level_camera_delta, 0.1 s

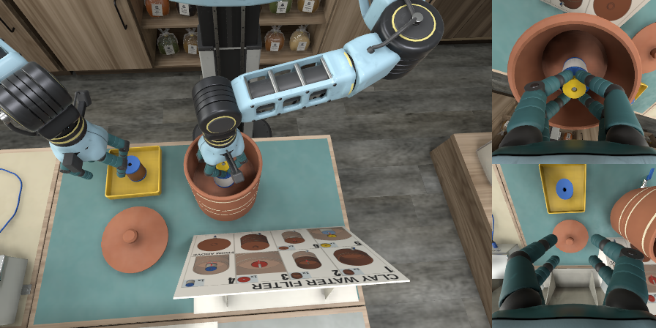R -265 538 228, 0 100 0, 100 0 7, 46, tips 19 -31 131, 19 32 131, -19 32 131, -19 -31 131. L -32 591 256, 1 100 0, -92 1 -40, 2, tips 19 9 130, 19 -9 132, -19 -12 130, -19 13 130. Base. Camera 818, 3 92 40, 100 -3 0

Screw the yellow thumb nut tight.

R500500500500500500499t500499500i500500500m500500500r500500500 L500500501501534500498t499492497i501520489m501516492r501480490 B500500500
